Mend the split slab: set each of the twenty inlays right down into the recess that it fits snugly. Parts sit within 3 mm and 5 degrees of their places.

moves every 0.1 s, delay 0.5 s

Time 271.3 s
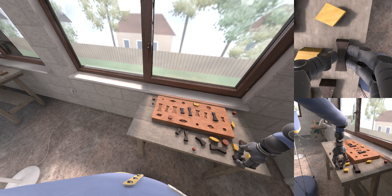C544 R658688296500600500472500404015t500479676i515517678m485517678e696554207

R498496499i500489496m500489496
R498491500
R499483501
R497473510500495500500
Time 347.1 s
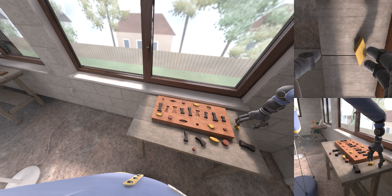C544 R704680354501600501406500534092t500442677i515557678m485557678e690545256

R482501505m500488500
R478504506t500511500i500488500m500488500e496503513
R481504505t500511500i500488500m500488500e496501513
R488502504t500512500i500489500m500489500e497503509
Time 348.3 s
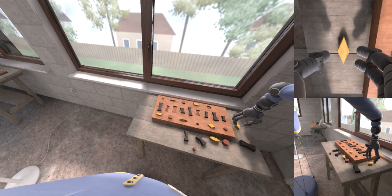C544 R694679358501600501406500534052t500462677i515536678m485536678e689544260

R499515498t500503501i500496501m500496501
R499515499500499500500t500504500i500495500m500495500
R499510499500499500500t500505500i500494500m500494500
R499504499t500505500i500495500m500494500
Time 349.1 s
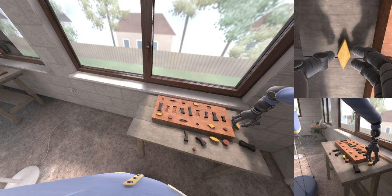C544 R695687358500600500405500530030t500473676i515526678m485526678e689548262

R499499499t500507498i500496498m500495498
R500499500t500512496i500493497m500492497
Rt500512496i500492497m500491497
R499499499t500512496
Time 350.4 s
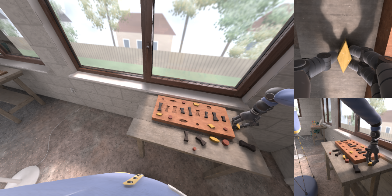C544 R695687357500600500405500530019t500478676i515520678m485520678e689548261

R445487527499481500500
R442496530499479500500e483495541
R443498529500478500500e481495542
R444498529500479500500e480497541
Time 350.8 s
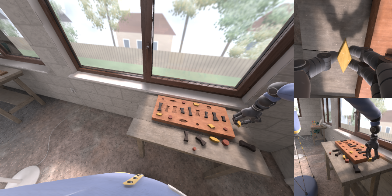C544 R688674361500600501402500521019t500478676i515520678m485520678e688541262

R444498530500479500500e477498543
R443496530500479500500e476497541
R442495529500479501500e475497539
R443496530500479501500e471498542
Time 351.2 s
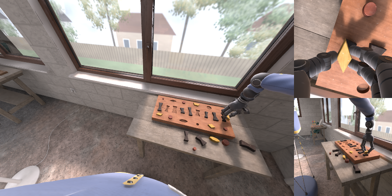C544 R664671374501600500400501490019t500479676i515520678m485520678e682537277

R445499531500479500500e469498541
R446500531501479500500e467502541
R445500531501479500500e465503540
R445497530501479500500e462500539
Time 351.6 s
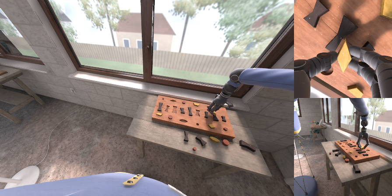C544 R639670387500600500409500459019t500479676i515520678m485520678e671535295

R445497529500479500500e460499537
R445496530500479500500e458500536
R444497529500479501500e456501535
R445499528501479500500e456502532
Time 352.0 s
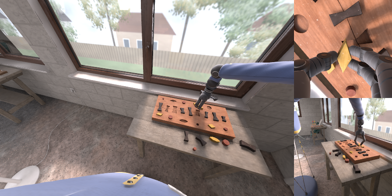C544 R619671399500600500424500435019t500479676i515520678m485520678e661534309

R447501528501480500500e453504531
R453506525501483500500e456507527
R462511519501486500500
R476510512501491500500
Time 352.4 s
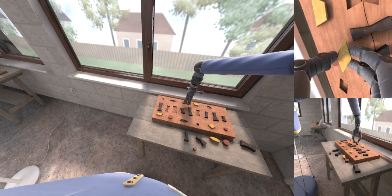C544 R595670413500600500449500414019t500479676i515520678m485520678e643533326

R488506505501496500500
R496501501
R498499499
hold
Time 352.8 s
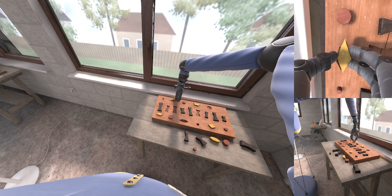C545 R573672424500600500476500403019t500479676i515520678m485520678e623533339

R499499500500499500500
hold
R499498499
hold
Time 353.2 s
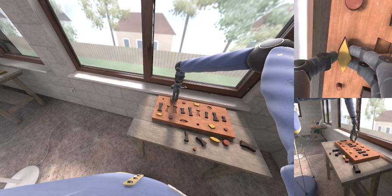C544 R569675427500600500482500402019t500479676i515520678m485520678e616536343

R500500499500500503500
R501503498500500505500
R502504498500500504500
R500503499501500503500
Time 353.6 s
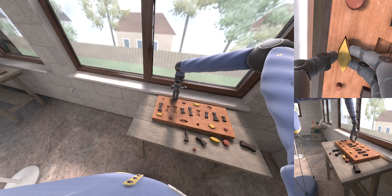C544 R569675427500600500483500402019t500479676i515520678m485520678e616536343

hold
R500500499
R500500499500500499500
R501501499499500498500
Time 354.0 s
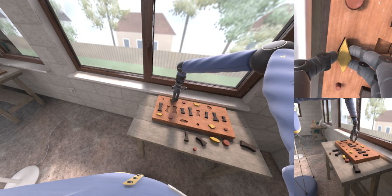C544 R569676427495600500483499402019t500479676i515520678m485520678e619537342

R500500499499500497500
R499500499500500496500
R498501499500500497500
R498500499
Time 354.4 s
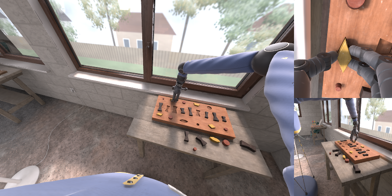C544 R569677427494600501483500402019t500479676i515520678m485520678e621538341

hold
R498499499
hold
hold
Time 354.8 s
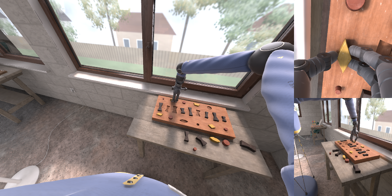C544 R570678427498600500483500402019t500478676i515520678m485520678e619538342

R499499499t500510497i500492498
R499500499t500504499i500497499m500496499
Rt500499500i500501500m500501500
Rt500498500i500502500m500502500
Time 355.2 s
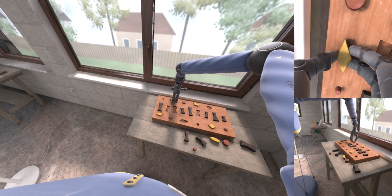C544 R569678427498600500483500402019t500478676i515520678m485520678e618538343

Rt500497500i500503500m500503500
R499498499t500496500i500504500m500504500
R500492498t500492500i500508500m500508500
R501485494t500492500i500506500
R502483481500501500500t500495500
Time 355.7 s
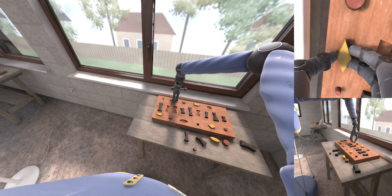C544 R569679427498600500483500402022t500477676i515521678m485521678e617538343

R504485468500502499500t500499500i500502500
R508491455500503500500
R510498447499503500500e536494477
R510500443499503500500e535495476
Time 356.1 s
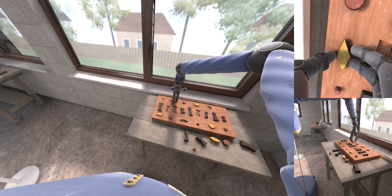C545 R569678426498600500483500402030t500473676i515526678m485526678e618538342

R508499441499503500500e534497475
R507498436499503500500e534497473
R507498433499503500500e533498472
R508498434499504500500e531500472
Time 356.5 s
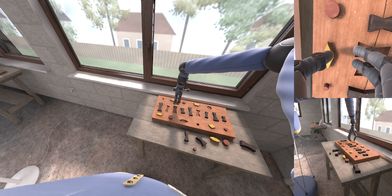C544 R573672410499600501479501402039t500468676i515530678m485530678e633531333

R509500436499504500500e529502472
R509500437498503500500e529502471
R509498437498503500500e529502469
R509498436499503500500e526503469
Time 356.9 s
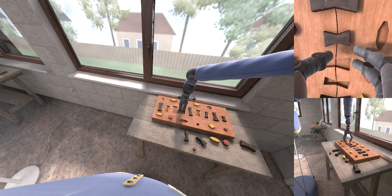C544 R576672383499600501475501403039t500468676i515530678m485530678e649529320

R508501436499503500500e528509467
R508502438499503500500e532524462
R508503441499503499500e530525463
R507510448499503499500e524529468
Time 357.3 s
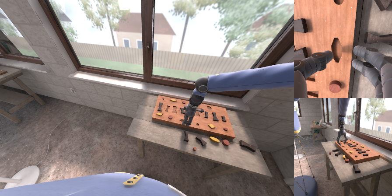C544 R581672355499600501469501405039t500468676i515530678m485530678e662529307

R504515459499503500500e519535472
R502513474e511525483
R501508488e505513492
R499503496
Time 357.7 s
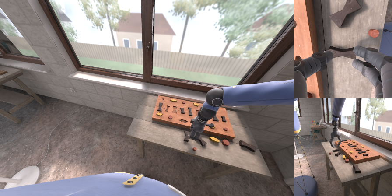C544 R585673328499600501465501406039t500468676i515530678m485530678e674536292

R499500498
hold
hold
R499506500500500499500t500504500i500496500m500496500
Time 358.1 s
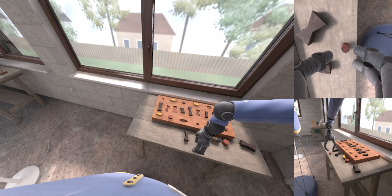C544 R586679313499600501462500408039t500468676i515530678m485530678e679546285

R500514501i500495500m500495500
R500517501t500504500m500495500
R500515501t500504500i500495500m500495500
R499511499500500500500t500504500i500495500m500495500
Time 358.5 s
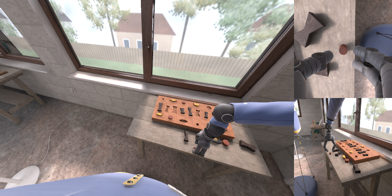C544 R587679312499600500462500408039t500468676i515530678m485530678e680546284

R500506500t500504500i500495500m500495500
Rt500504500i500495500m500495500
Rt500504500i500495500m500495500
Rt500504500i500495500m500495500
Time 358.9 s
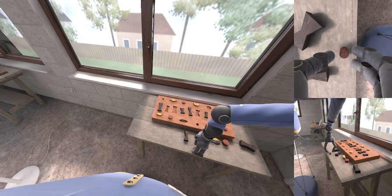C544 R587686313500600500462500408030t500473676i515526678m485526678e679552286

R499499499t500504500i500495500m500495500
Rt500504500i500495500m500495500
R499500499t500501500i500495500m500494500
Rt500501499i500499499m500498499
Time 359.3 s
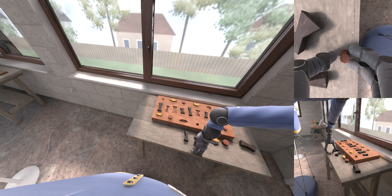C544 R588688313500600500462500408019t500478676i515520678m485520678e679553286

R499499499t500505498i500497498m500497498
R499497499t500509497i500496498m500495497
R499494500t500509497i500495498
R500487501m500494498e502489498
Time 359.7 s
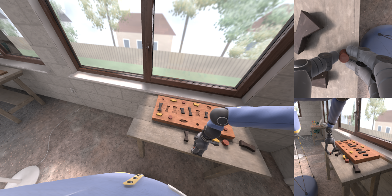C544 R588688313500600500462500408011t500481677i515515678m485515679e679553286

R501479505i500494498m500493497
R505471519
R510468533i500495498
R517478547e498483500
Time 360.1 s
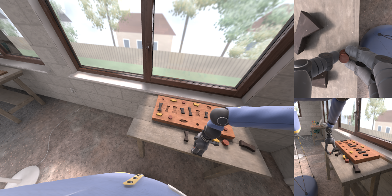C544 R588688313500600500462500408009t500483676i515514678m485514678e679553285

R522491556e496490505
R525497558e496496506
R526499555e495498508
R522501549e494501510
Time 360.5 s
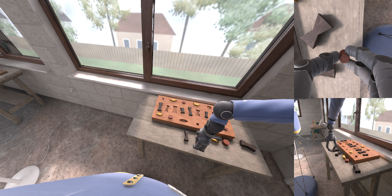C544 R591676321500600500462500408008t500483676i515513677m485514678e680543284

R517502542e493502512
R510503527e495503509
R503501513
R500501503
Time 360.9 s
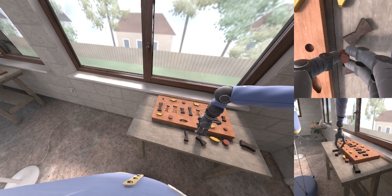C544 R601674346500600499462499408008t500483676i515513677m485514678e677539287

hold
hold
R499498500
hold
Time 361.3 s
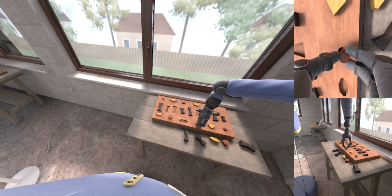C544 R607676359500600499462499408008t500483676i515513677m485514678e675540292

hold
R500500499500500502500
R502501498499500507500
R503502498499500508500
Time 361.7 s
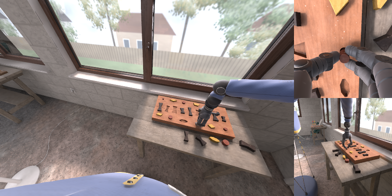C544 R607676359500600500462500408008t500483676i515513677m485514678e675540292

R502502498500500506500
R500502499
hold
R498500500
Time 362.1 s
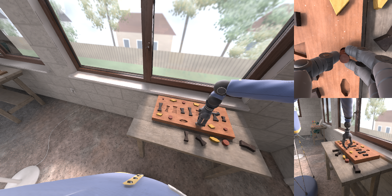C544 R607676359497600500462499408008t500483676i515513677m485514678e675540291

R498500500500500498500
R498500499499500497500
R498500500498500496500
R498501500498500495500
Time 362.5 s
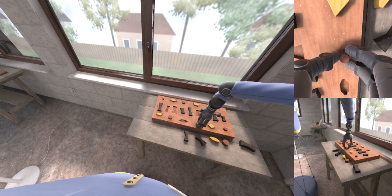C544 R608678359490600499462495408008t500483676i515513677m485514678e678543286

hold
hold
hold
R499500500t500506498m500495499
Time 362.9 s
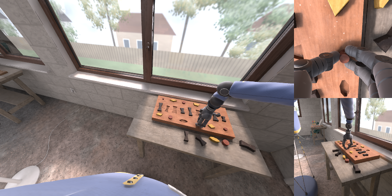C544 R608679359494600498462495408008t500483676i515513677m485514678e676543289

R499501500t500503499i500498499m500498499
Rt500499500i500501500m500501500
Rt500498500i500502500m500501500
Rt500496500i500503500m500502500
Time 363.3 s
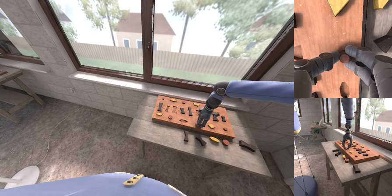C544 R608679359496600497462496408008t500483676i515513677m485514678e675542291

R499499499t500494501i500504500m500503500
R500493498t500487501i500511500m500511499
R502488495t500485501i500511500m500511499
R507487487500501500500t500493500i500508500m500508500
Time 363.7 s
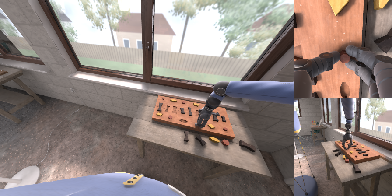C544 R608679359497600497462496408010t500483675i515515678m485516678e675543292

R514489477500503499500m500503501
R521494466501504499500t500502501
R525498458501504499500e521501456
R527501455501504498500t500501500
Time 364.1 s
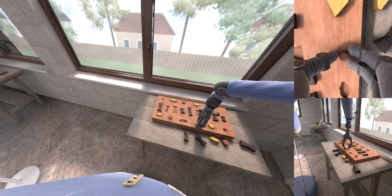C544 R608677358497600497462496408030t500472676i515524678m485525677e676541290

R526503458501504498500
R523509464500504499500
R519514470500503499500
R511511482500502499500
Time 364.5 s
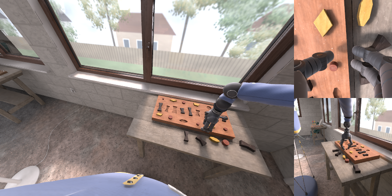C544 R616675347497600498458497409035t500470677i515528678m485528678e682541279

R504505492500501499500
hold
R499499499
hold
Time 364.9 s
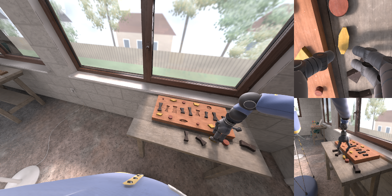C544 R627677330499600500452499412034t500471676i515528678m485528678e690542259

hold
R500504500
R500509500
R500508500
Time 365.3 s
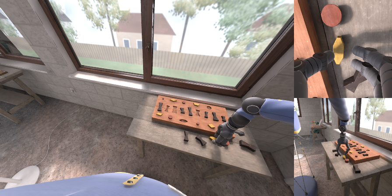C544 R629680327500600500451500413034t500471676i515528678m485528678e691545254

R499503500
R497501497
R496500494e503513491
R496499493
R497499493
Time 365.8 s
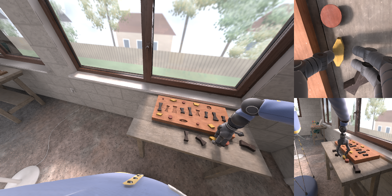C544 R630683327500600500451500413034t500471676i515528678m485528678e691546255

R498497498
R500495503
R501495505
R502496505
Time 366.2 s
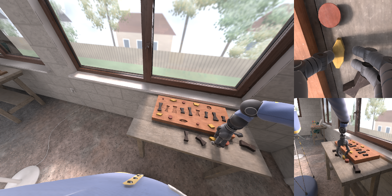C544 R629684326500600500451500413034t500471676i515528678m485528678e692549253

hold
R499498501
hold
hold
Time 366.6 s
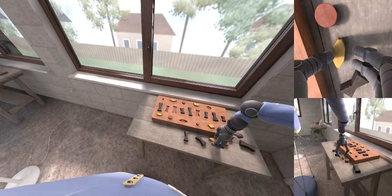C544 R629684325500600500451500413034t500471676i515528678m485528678e692550253

R498502499
R498506498
R498507499501501500500
R498506499
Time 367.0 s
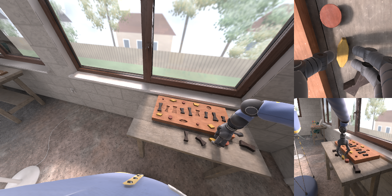C544 R629683327500600500451500413034t500471676i515528678m485528678e692550253

R499504499
R499502499
hold
R499499500
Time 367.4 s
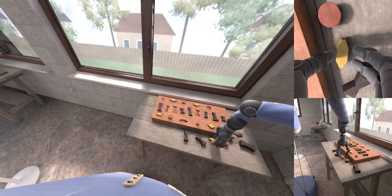C544 R629686326500600500451500413034t500471676i515528678m485528678e692551253

hold
hold
R499499499t500503501i500497501m500495500
R499500499t500504501i500496501
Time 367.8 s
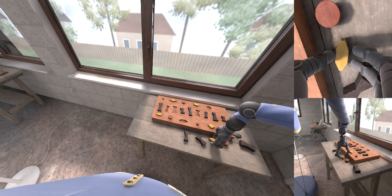C544 R629688326500600501450500413034t500471676i515528678m485528678e692552253

Rt500505500i500495500m500494500
Rt500506500i500494500m500494500
Rt500506500i500494500m500494500
Rt500501500i500494500m500499500
Rt500506497i500496498m500495498
Rt500511495i500493496m500491496
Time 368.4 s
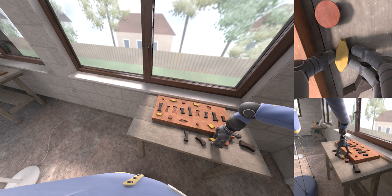C544 R629688326500600501450500413028t500474677i515525679m485524678e692552253

Rt500517493i500490495m500488495
Rt500515494
hold
R499495500
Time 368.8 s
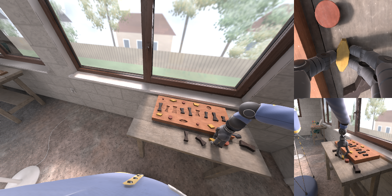C544 R629688326500600501450500413023t500476678i515521679m485521679e692552253

R498486500
R495477501499499500500
R486470508499497499500e497485511
R474467519500496499500e492481527
